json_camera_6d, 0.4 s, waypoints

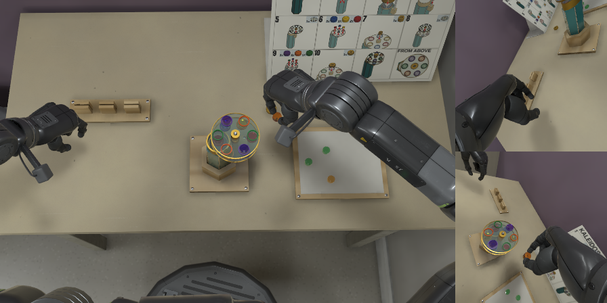R 97 -73 912, -3 36 93, -61 -74 27, 5, tips 16 31 124, 16 59 125, 7 45 63, -10 43 56, -22 42 51. L -333 -25 1016, -2 30 95, -65 72 -24, 13, tips 15 -27 125, 15 -67 125, 7 -44 74, -10 -40 66, -21 -39 60. Base. Camera 1091, 1 -31 -95
{"right": {"position": [0.097, -0.073, 0.912], "rotation": [-0.791, 0.559, -0.246, -0.610, -0.745, 0.269], "gripper": 0.005, "thumb": [0.016, 0.031, 0.124], "index": [0.016, 0.059, 0.125], "middle": [0.007, 0.045, 0.063], "ring": [-0.010, 0.043, 0.056], "little": [-0.022, 0.042, 0.051]}, "left": {"position": [-0.333, -0.025, 1.016], "rotation": [0.756, 0.627, -0.186, -0.654, 0.717, -0.240], "gripper": 0.013, "thumb": [0.015, -0.027, 0.125], "index": [0.015, -0.067, 0.125], "middle": [0.007, -0.044, 0.074], "ring": [-0.010, -0.040, 0.066], "little": [-0.021, -0.039, 0.060]}, "base": [0.000, 0.000, 0.000]}

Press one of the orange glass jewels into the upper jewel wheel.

{"right": {"position": [0.042, -0.074, 0.918], "rotation": [-0.723, 0.629, -0.285, -0.690, -0.680, 0.250], "gripper": 0.000, "thumb": [0.017, 0.045, 0.120], "index": [0.018, 0.046, 0.121], "middle": [0.007, 0.045, 0.063], "ring": [-0.010, 0.042, 0.057], "little": [-0.021, 0.042, 0.051]}, "left": {"position": [-0.333, -0.025, 1.016], "rotation": [0.756, 0.627, -0.187, -0.654, 0.717, -0.240], "gripper": 0.013, "thumb": [0.015, -0.027, 0.125], "index": [0.015, -0.066, 0.125], "middle": [0.007, -0.044, 0.074], "ring": [-0.010, -0.040, 0.066], "little": [-0.021, -0.039, 0.060]}, "base": [0.000, 0.000, 0.000]}
